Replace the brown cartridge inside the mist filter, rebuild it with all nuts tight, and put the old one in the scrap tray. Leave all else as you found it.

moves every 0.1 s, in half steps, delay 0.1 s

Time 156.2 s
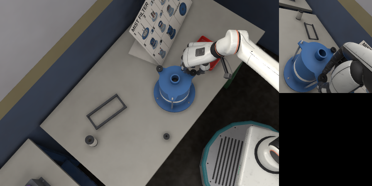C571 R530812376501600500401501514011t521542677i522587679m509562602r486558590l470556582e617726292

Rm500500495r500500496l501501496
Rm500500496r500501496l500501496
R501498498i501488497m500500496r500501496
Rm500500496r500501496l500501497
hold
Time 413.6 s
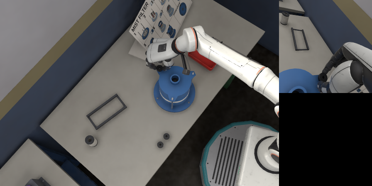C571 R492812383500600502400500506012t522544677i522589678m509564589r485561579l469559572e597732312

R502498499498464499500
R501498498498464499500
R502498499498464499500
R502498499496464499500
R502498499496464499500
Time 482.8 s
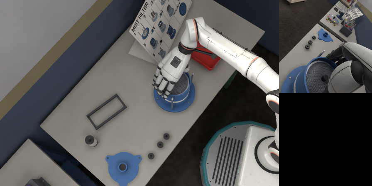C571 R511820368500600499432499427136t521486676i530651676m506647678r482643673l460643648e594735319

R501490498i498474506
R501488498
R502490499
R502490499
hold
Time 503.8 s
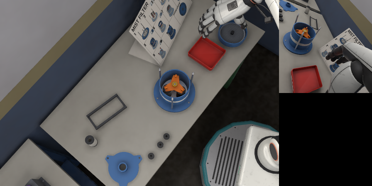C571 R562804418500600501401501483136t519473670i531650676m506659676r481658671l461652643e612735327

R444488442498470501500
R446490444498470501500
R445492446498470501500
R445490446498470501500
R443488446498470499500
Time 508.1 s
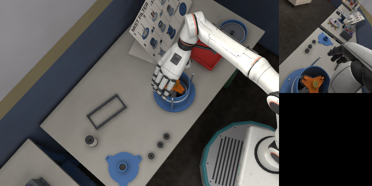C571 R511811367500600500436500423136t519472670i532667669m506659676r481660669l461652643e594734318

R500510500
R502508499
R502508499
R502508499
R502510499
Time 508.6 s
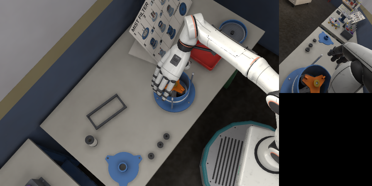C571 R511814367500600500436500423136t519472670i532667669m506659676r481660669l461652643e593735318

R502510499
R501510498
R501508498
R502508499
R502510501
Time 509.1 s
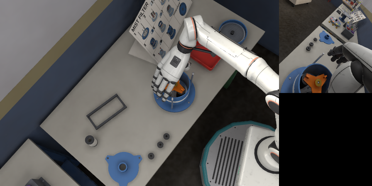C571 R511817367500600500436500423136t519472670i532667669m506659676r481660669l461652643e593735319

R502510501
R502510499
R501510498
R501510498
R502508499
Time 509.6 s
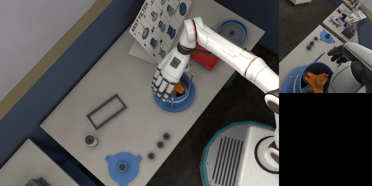C571 R511820367500600500436500423136t519472670i532667669m506659676r481660669l461652643e593735319

R502508499
R501510498
R501510498
R502510499
R502510499
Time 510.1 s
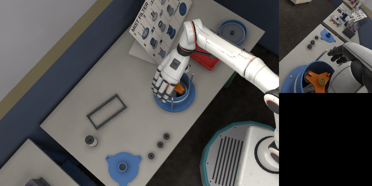C571 R511823367500600500436500423136t519472670i532667669m506659676r481660669l461652643e592735320

R502510499
R502508499
R502508499
R502508499
R502510499
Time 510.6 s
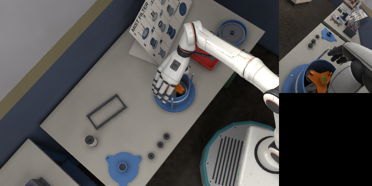C571 R511826367500600500436500423136t519472670i532667669m506659676r481660669l461652643e592736320

R502510499
R502510499
R501508498
R501508498
R501506498
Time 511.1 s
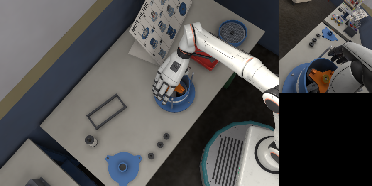C571 R511829367500600500436500423136t519472670i532667669m506659676r481660669l461652643e592736321

hold
hold
Rt498495498i499495503m500490501r501492503
Rt501512505i499487506m500486503r500486504
Rt502511504i499487506m500486502r500486504
Rt504519506i500487505m500486501r500486503
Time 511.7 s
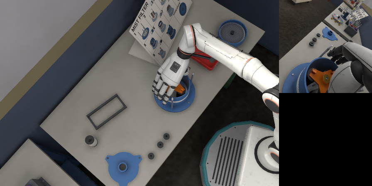C571 R511830367500600500436500423136t518476672i531658673m506648678r482650673l461652643e591736321

Rt503513504i500489504m500486501r500487502
Rt503512503m499486501r500489501
Rt503515504i500494502m499486501r500492500
R502498499t504522504i500497500r500491500
Rt502523504i500499500r501488501
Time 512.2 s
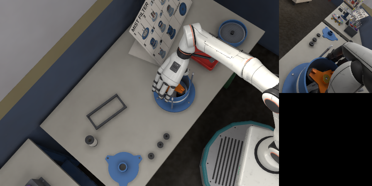C571 R511830367500600500436500423136t523483674i531646678m505642679r481636675l461652643e591736321

Rt499522504r501486501
Rt496520503
hold
Ri499497501
Ri500492502
Ri500491502
Ri500492502
hold
Ri500494502
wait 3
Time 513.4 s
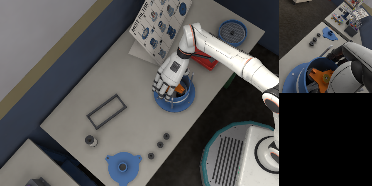C571 R511830367500600500436500423136t526485675i531646677m504644679r481636675l461652643e591736321

hold
R501498498
R501494498
R501492498
R502488499
R502486499
R502486499
R502486499500500500500
R502486499
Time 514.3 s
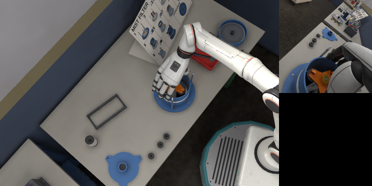C571 R511828367500600500436500423136t526485675i531646677m504644679r481636675l461652643e592736320

R501482498
R500482500
R502484499
R502488499
R501490498
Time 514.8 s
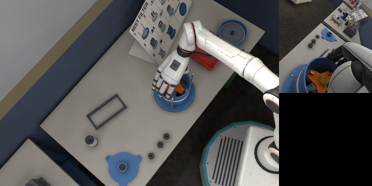C571 R511825367500600500436500423136t526485675i531646677m504644679r481636675l461652643e592736320

hold
R502494499
hold
hold
R501492498
R500488500
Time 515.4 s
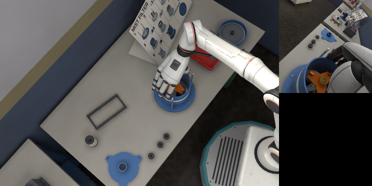C571 R511825367500600500436500423136t526485675i531646677m504644679r481636675l461652643e592736320

R502484501
R502482501
R502482501
R500482500
R500484500
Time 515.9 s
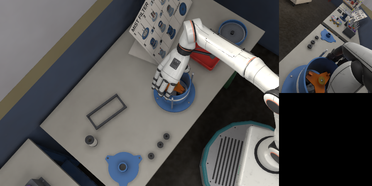C571 R511822367500600500436500423136t527485675i531646677m504644679r481636675l461652643e592735320

R501484498
R502484499
R502482499
R502484499
R502484499
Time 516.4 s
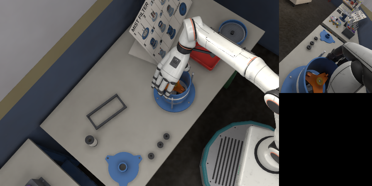C571 R511819367500600500436500423136t526485675i531646677m504644679r481636675l461652643e593735319

R502484499
R501482498
R501482498
R501484498
R502484499
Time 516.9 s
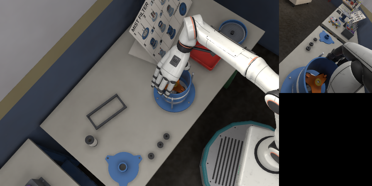C571 R511816367500600500436500423136t527485675i531646677m504644679r481636675l461652643e593735319

R502484499
R502484499
R500484500
R500482500
R502484499
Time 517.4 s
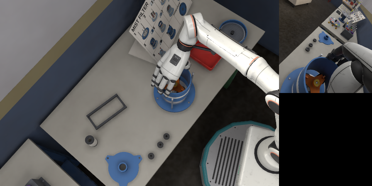C571 R510813368500600500436500423136t526485675i531646677m504644679r481636675l461652643e593735319

R503484497
R502482499
R501482498
R502484499
R502484499
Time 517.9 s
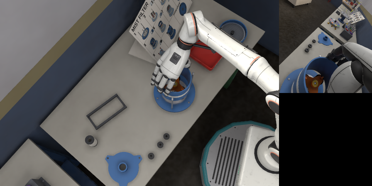C571 R511810368500600500436500423136t526485675i531646677m504644679r481636675l461652643e593735318

R502484499
R501484498
R501484498
R501484498
R502484499
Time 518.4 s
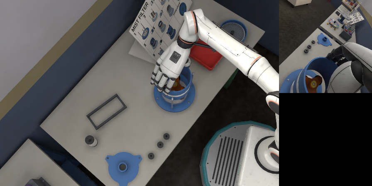C571 R510807368500600500436500423136t527485675i531646677m504644679r481636675l461652643e594734318

R502484501
R502484501
R501484498
R501482496
R503482497
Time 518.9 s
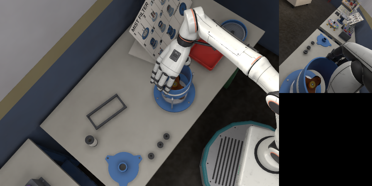C571 R510804368500600500436500423136t526485675i531646677m504644679r481636675l461652643e594734318

R502482499
R502484501
R502484499
R502484499
R502482499
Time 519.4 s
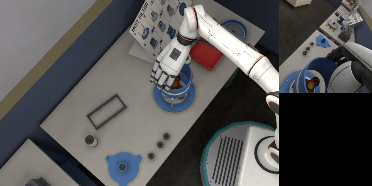C571 R511801368500600500436500423136t527485675i531646677m504644679r481636675l461652643e594734318

R501484498
R501484498
R501482496
R503482497
R502482499
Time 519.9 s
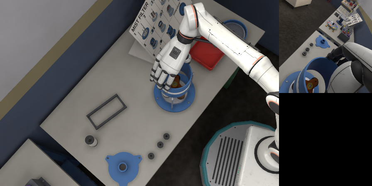C571 R510797368500600500436500423136t527485675i531646677m504644679r481636675l461652643e594734318

R502482499
R502484499
R502484499
R502484499
R502484499
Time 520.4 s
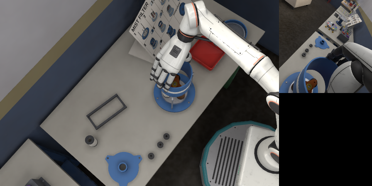C571 R510794368500600500436500423136t527485675i531646677m504644679r481636675l461652643e594734318

R501484498
R501484498
R502482499
R502482499
R502482499
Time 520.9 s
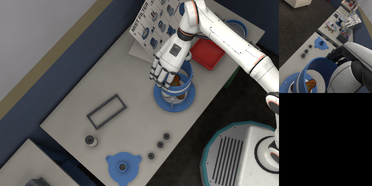C571 R510791368500600500436500423136t527485675i531646677m504644679r481636675l461652643e594734318

R503484497
R503484497
R502484499
R502482499
R502482499
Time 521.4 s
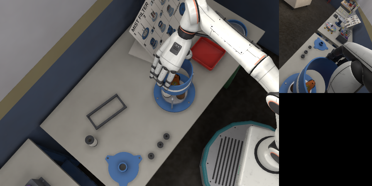C571 R511788368500600500436500423136t527485675i531646677m504644679r481636675l461652643e593735318

R502482499
R502484501
R501484498
R501484498
R502482499
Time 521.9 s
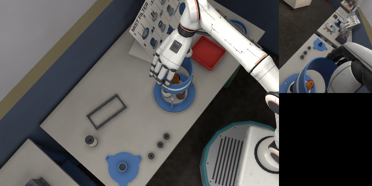C571 R510785368500600500436500423136t527485675i531646677m504644679r481636675l461652643e593735319

R504484499
R503484497
R503484497
R502482499
R502482499
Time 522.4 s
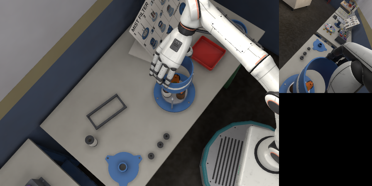C571 R511782368500600500436500423136t527485675i531646677m504644679r481636675l461652643e593735319

R502482499
hold
R502492499
hold
hold
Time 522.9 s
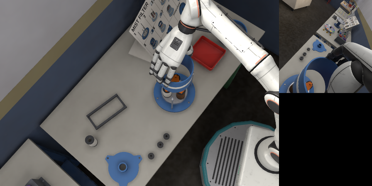C571 R511780368500600500436500423136t527485675i531646677m504644679r481636675l461652643e593735319

R499494496
R494494492
R488494486
R483494480
R477492472
R470492466
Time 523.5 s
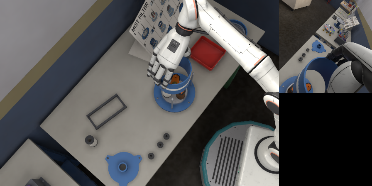C571 R507780365501600500436500423136t527485675i531646677m504644679r481636675l461652643e591735318

R462494459
R455494455501502502500
R454494453501504502500
R452494450499504502500
R452494452499504502500
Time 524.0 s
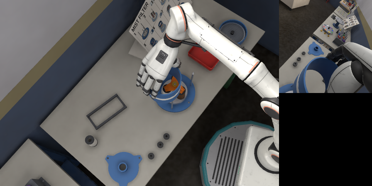C571 R495780353501600500434501425136t527485675i531646677m504644679r481636675l461652643e588735315

R452494452501504502500
R452492452501504502500
R454492453499504504500
R453492455499504504500
R453492455501504502500
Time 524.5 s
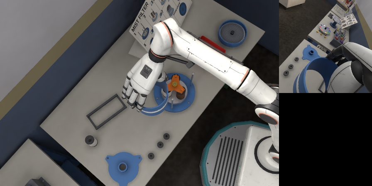C571 R481780340501600500431501427136t527485675i531646677m504644679r481636675l461652643e583737312

R453496455501504502500
R453500455499504504500
R453506455499504504500
R457516456501504502500
R465532463501504502500
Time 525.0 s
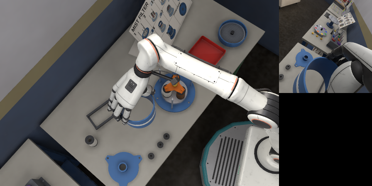C571 R468781327501600500429501430136t527485675i531646677m504644679r481636675l461652643e576739309

R473546471499504504500
R486556485499504504500
R497562497501504502500
R504562501
R506560502
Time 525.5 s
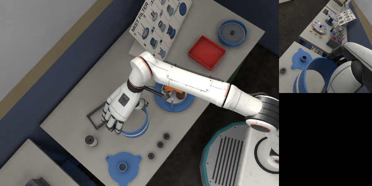C571 R462797322501600500426501433136t527485675i531646677m504644679r480636675l461652643e577738307

R506560502
R505562504
R503562503
R504560501
R504552499
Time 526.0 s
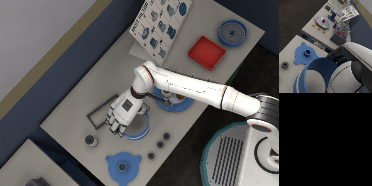C571 R463816322501600500426501433136t527485675i531646677m504644679r480636675l461652643e576739308

R504542501
R504532501
R504524499
R502512499
R502504499
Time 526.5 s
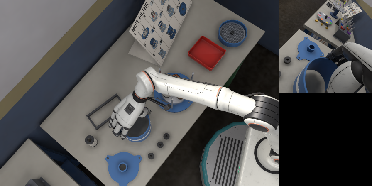C571 R463827322500600500426501433136t527485675i531646677m504644679r480636675l461651643e575739308

R504500501
hold
R502494501
hold
hold
R502496501
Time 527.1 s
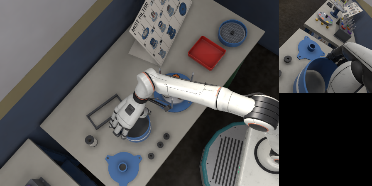C571 R463828322500600501426501433136t527485675i531646677m504644679r480636675l461651643e575740308

R502498501
R502500499
R502500499
R502498499
R502498501
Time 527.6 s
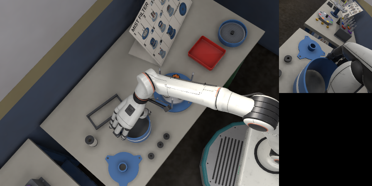C571 R463830322500600501426501433136t527485675i531646677m504644679r480636675l461651643e575740308

R502498501
R502500501
R502500499
R502498499
R502498499
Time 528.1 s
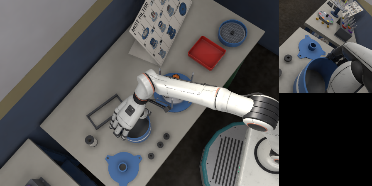C571 R463831322500600501426501433136t527485675i531646677m504644679r480636675l461651643e574740308

R502500499
R502500501
R504500501
R504502501
R502494501
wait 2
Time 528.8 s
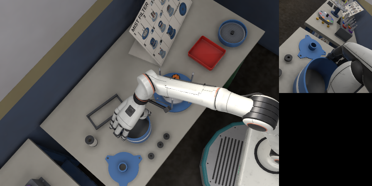C571 R463832322500600501426501433136t527485675i531646677m504644679r480636675l461651643e574740308

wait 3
R504496501
R504498501
hold
hold
Rt493491497i502511496m500514497r499513498
Rt493496499i502512495r499514497
Rt493501501i503513495m500514497r499514497
R502502501t497496499i501513495m500511498r499514496
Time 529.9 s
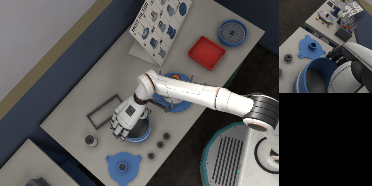C571 R463832322500600501426501433136t520481674i533658673m504657676r480648672l461652643e574740308

Rt499493497i500510495m501506499r500509498
Rt499490495m501504500r500507499
Rt500493497i499504498m501503500r501505499
Rt500502501m501503500r501505499
Rt501508504
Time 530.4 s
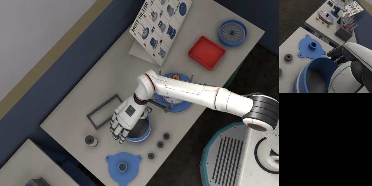C571 R463832322500600501426501433136t519472670i533667669m505665675r481661670l461652643e574740309

Rt500507503i500501499
Rt500502501m500501500
hold
Ri500505497
R504492501i500506497
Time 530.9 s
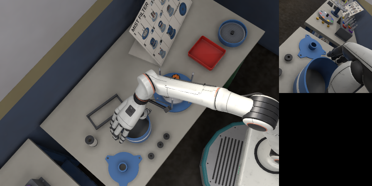C571 R463832322500600501426501433136t519478673i532663671m506667675r481663669l461652643e574740309

R504486501
R502472499
R502462499i500501500
R502446501
R501436502
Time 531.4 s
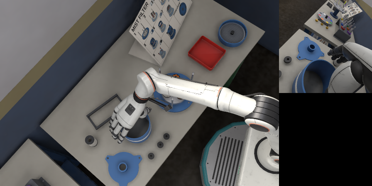C571 R463824322500600501426501433136t519478673i532667668m506667675r481663669l461652643e576739308

R502426501
R506424502500502500500
R514428508498512499500
R523434519498520499500
R538446534500526500500
